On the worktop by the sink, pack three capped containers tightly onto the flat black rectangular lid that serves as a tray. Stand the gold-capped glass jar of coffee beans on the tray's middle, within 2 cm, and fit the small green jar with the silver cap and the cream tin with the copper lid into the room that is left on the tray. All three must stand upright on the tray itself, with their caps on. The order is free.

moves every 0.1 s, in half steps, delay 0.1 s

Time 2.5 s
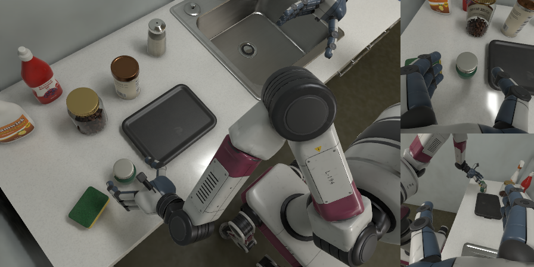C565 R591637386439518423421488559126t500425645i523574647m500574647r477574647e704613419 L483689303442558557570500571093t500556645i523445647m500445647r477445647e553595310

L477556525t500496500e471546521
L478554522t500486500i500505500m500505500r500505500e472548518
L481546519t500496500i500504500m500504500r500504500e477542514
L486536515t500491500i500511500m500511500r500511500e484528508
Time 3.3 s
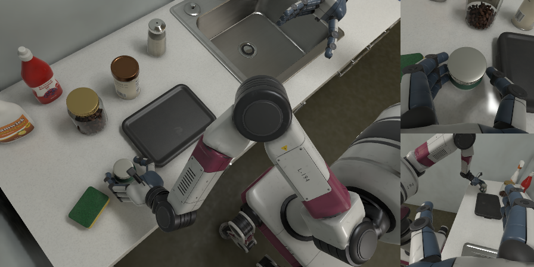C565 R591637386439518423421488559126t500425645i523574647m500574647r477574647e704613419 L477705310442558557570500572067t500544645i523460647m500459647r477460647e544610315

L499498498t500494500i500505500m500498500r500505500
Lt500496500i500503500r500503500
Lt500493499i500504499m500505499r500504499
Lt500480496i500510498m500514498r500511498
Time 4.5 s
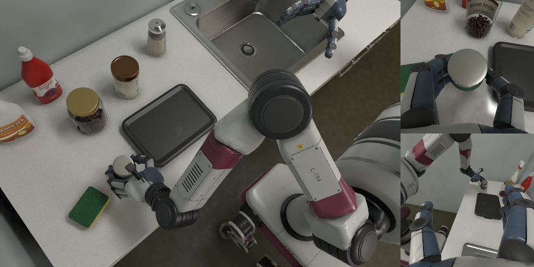C565 R591637386439518422421488559126t500425645i523574647m500574647r477574647e704613419 L477695310442558557570500572055t500536644i523475646m500463647r477464647e548603314

L500486500t500486497m500513498
Lt500486498i500501500r500514498
Lt500486498
Lt500485498
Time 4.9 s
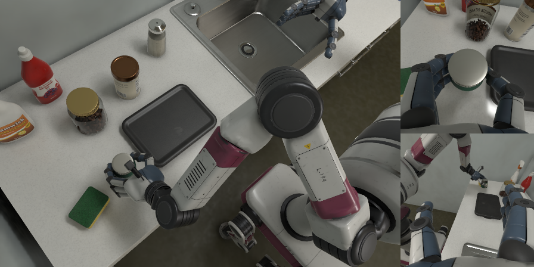C565 R591637386439518423421488559126t500425645i523574647m500574647r477574647e704613419 L477692310442558557570500572056t500538645i523474646m500464647r477465647e551600313

L507498508500504500500
L520496521498510501500
L536494536497518499500e522494516
L553490554497526499500e533492522
L563490565496532499500e540490522
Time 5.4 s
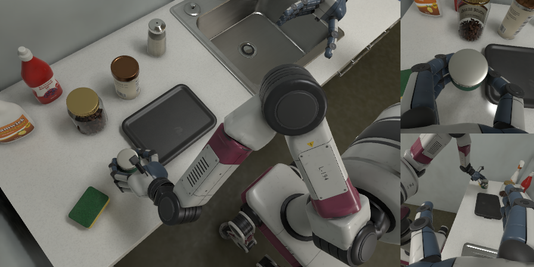C565 R591637386439518423421488559126t500425645i523574647m500574647r477574647e704613419 L481691314446559560575500566056t500538645i523474646m500464647r477465647e553599315

L567490570496536499500e545490525
L568492574496538499500t500486498m500511499r500512498
L571498577496538499500e539482508
L573502576497536499500e528472490
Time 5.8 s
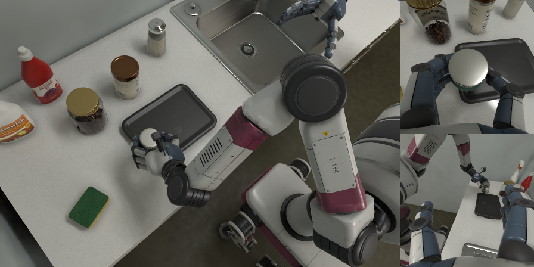C565 R591638386439518422420488559126t500425645i523574647m500574647r477574647e704613419 L495690329463561570589502546056t500538645i523474646m500464647r477465647e563597320

L571504575497536497500e521468480
L569508578495536498500m500511498e519480489
L569510578496536499500i500500499e516484490
L568512574497534499500e511490494
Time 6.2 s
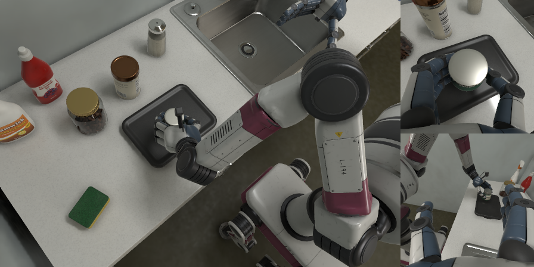C565 R591637386439518423421488559126t500425645i523574647m500574647r477574647e704613419 L511691346482564575598502521056t500538645i523474646m500464647r477465647e568592318

L562512569497532499500e499492490
L549514555497528499500e494498496
L531514536497520499500t500485497i500501500
L517512517497512499500t500484497m500512498r500513498
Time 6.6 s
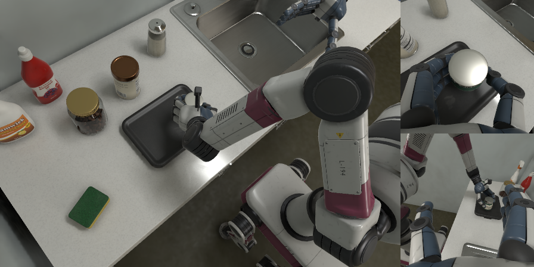C565 R591637386439518423421488559126t500425645i523574647m500574647r477574647e704613419 L524694360500565576600502498056t500538645i523474645m500464647r477465647e570590317

hold
hold
hold
hold
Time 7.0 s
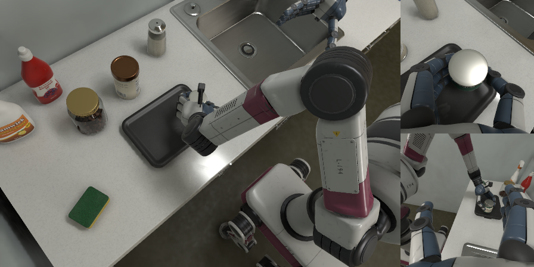C565 R591637386439518423421488559126t500425645i523574647m500574647r477574647e704613419 L526695363504566575600502493055t500538645i523474645m500464647r477466647e569591318

L499508498503500501500
L499516496
L499520496
L499516498t500489498m500508499r500509498
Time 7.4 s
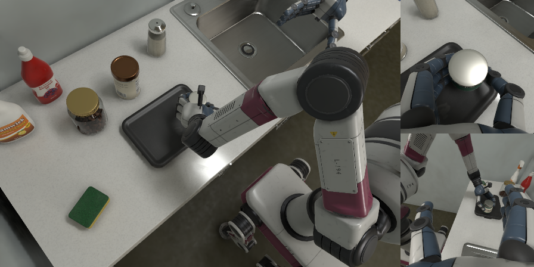C565 R591637386439518423421488559126t500425645i523574647m500574647r477574647e704613419 L526697362504566575600503493055t500538645i523474645m500464647r477466647e568592318

L501510497t500496500i500501500m500503500r500503500
L502504499t500501500i500499500m500499500r500499500
L500502500t500502500i500497500m500498500r500498500
Lt500503500i500496500m500497500r500497500
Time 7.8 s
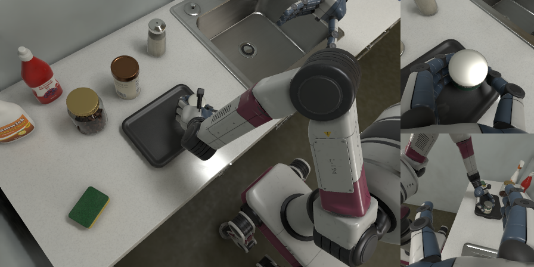C565 R591637386439518423421488559126t500425645i523574647m500574647r477574647e704613419 L526699362504565576600503493057t500539645i523474645m500463647r477464647e566594319

Lt500504500i500495500m500496500r500496500
Lt500513500i500482501m500489500r500489500
Li500480501m500489500r500488500
Lt500508500
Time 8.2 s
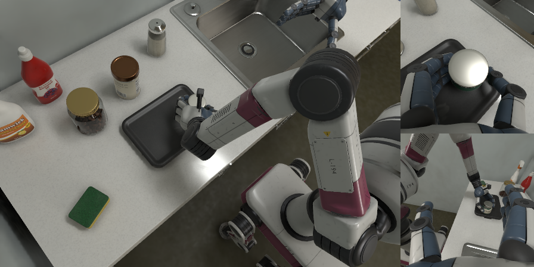C565 R591637386439518423421488559126t500425645i523574647m500574647r477574647e704613419 L526700362504565575600502493067t500543645i523467646m500458647r477460647e566594319

Li500491500r500495499
L499498498
L500484494
L499468485
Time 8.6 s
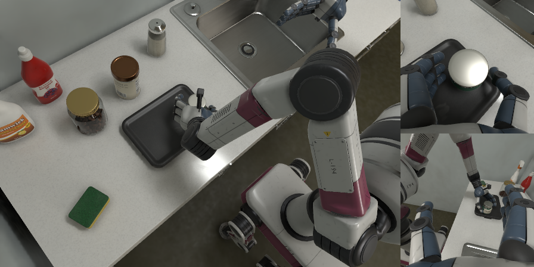C565 R591637386439518423421488559126t500425645i523574647m500574647r477574647e704613419 L526700362504565575600502493083t500551645i523451647m500450647r477450647e566594319

L496448472503498501500
L487436458502496499500e521460463
L463440454502492499500e508468461
L436454455504488501500t500503500i500497500m500497500r500497500e485480463
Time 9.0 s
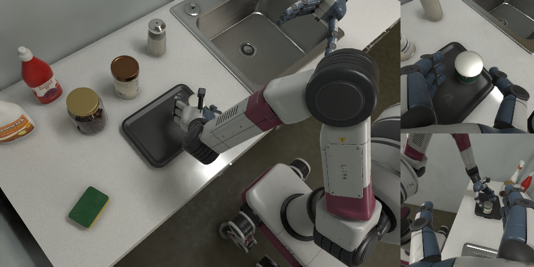C565 R591637386439518422421488559126t500425645i523574647m500574647r477574647e704613419 L525689356502565576600503494083t500551645i523450647m500450647r477450646e570587313

L417464461506486500500t500512500i500488500m500488500r500489500e467492465
L408470468506484498500t500521500i500485501m500484500r500481500e460500471
L406474473504484499500i500484500m500482499r500485500
L405476478504484501500t500512500i500488500m500487499r500489500
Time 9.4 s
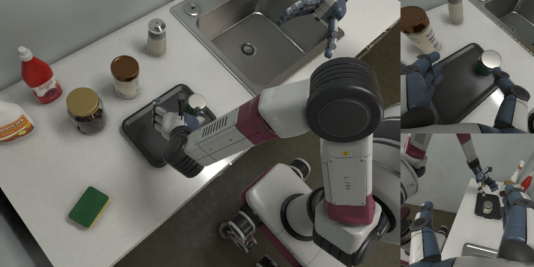C565 R591637386439518423421488559126t500425645i523574647m500574647r477574647e704613419 L509681348495562578600502505102t500560646i523441647m500441647r477440647e564585306

L404476479504484501500t500508499i500492499r500494500
L404476479504484501500t500504500e461514480
L405476478505484502500i500499500e461520486
L405476478505484502500e461522486
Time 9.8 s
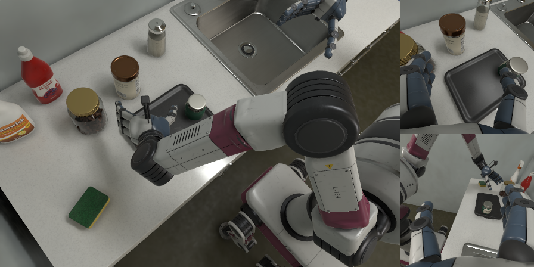C565 R591637386439518423421488559126t500425645i523574647m500574647r477574647e704613419 L488676343487560579599501515126t500574645i523428647m500428646r477428647e555587301

L404478480506484500500e460522482
L405478482506484500500t500499500e460524482
L409482483505484502500e461526484
L418484484505484502500e466526487
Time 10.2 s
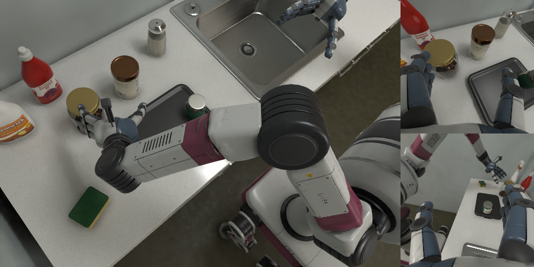C565 R591637386439518423421488559126t500425645i523574647m500574647r477574647e704613419 L467671339478557579597500526126t500574645i523428647m500428646r477428647e546593297

L437492490504486501500
L458498495504490501500
L479498501
hold
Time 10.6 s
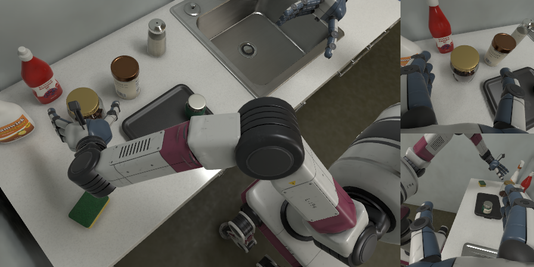C565 R591638386439518423421488559126t500425645i523574647m500574647r477574647e704613419 L453669336471554579594500535126t500573645i523428647m500428646r477428647e539598295

hold
hold
hold
L498514507
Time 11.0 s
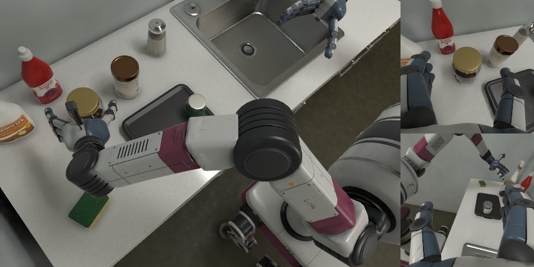C565 R591637386439518423421488559126t500425645i523574647m500574647r477574647e704613419 L453669336470554579594500535126t500573645i523428647m500428646r477428647e539598294

L495530517
L490548527
L486556532
L487560534e481544524
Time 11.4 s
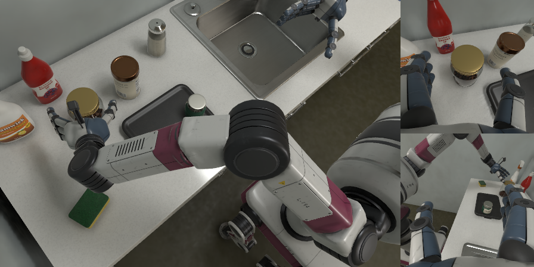C565 R591637386439518423421488559126t500425645i523574647m500574647r477574647e704613419 L451676340470554579594500535126t500573645i523428647m500428646r477428647e537601296

L488558532t500497500i500504500m500505500r500504500
L490556531t500496500i500505500r500505500
L488552527t500492500i500508500m500509500r500508500
L491542522t500490500i500511500m500512500r500511500
